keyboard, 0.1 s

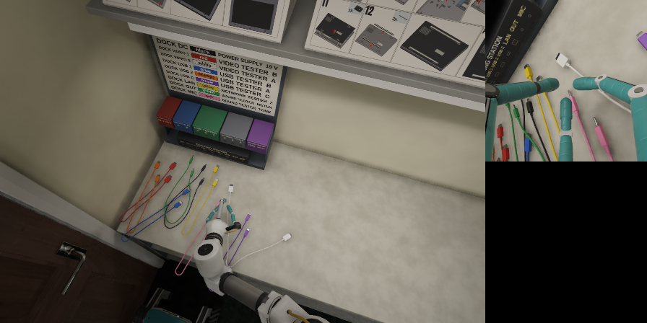R -64 1036 351, 10 62 78, -7 79 -61, 20, tips 0 -17 200, 14 8 200, -14 8 200. Base. Camera 1097, 1 88 47, 100 -1 0

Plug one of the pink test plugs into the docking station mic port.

> d3 f5 w10
